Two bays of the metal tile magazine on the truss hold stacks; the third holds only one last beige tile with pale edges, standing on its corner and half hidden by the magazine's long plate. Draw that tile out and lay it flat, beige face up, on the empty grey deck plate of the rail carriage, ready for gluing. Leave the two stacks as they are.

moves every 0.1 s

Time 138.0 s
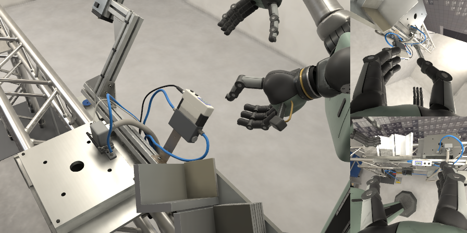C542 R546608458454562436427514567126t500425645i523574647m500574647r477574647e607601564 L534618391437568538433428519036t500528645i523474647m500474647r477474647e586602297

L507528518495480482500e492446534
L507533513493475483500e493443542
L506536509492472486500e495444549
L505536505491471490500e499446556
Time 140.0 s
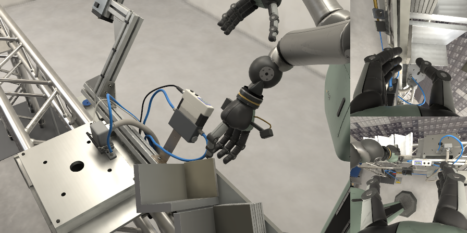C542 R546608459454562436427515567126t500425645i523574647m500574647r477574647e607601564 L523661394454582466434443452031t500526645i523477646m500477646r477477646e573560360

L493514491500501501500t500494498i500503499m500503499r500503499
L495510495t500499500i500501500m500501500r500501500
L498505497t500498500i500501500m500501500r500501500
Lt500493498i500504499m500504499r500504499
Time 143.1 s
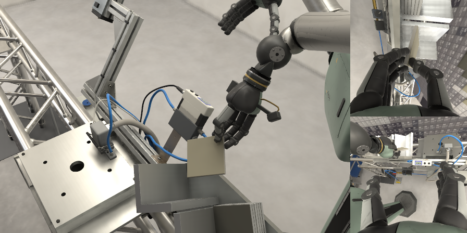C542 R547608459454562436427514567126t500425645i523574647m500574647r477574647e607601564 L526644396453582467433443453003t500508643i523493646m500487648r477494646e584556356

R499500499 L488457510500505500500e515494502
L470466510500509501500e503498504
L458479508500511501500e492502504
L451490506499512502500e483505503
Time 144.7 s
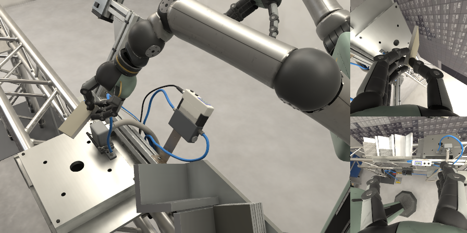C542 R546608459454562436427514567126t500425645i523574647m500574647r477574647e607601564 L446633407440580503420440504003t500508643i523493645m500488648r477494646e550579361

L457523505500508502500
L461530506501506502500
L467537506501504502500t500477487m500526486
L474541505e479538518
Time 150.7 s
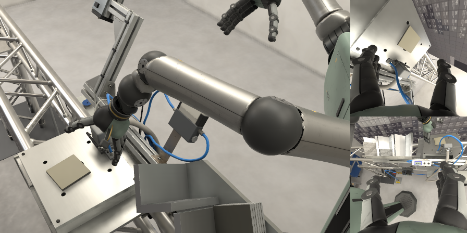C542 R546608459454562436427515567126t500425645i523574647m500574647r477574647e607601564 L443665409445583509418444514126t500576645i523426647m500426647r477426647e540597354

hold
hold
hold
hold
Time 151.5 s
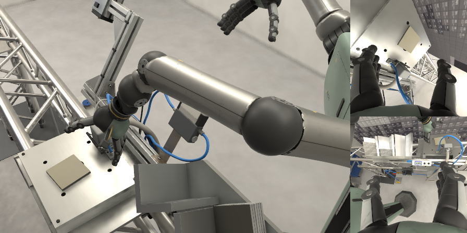C542 R546608459454562436427515567126t500425645i523574647m500574647r477574647e607601564 L443665409445583509418444514126t500576645i523426647m500426647r477426647e540597354

hold
hold
hold
hold
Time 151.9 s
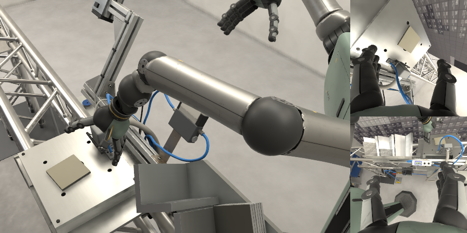C542 R546608459454562436427515567126t500425645i523574647m500574647r477574647e607601564 L443665409445583509418444514126t500576645i523426647m500426647r477426647e540597354

done
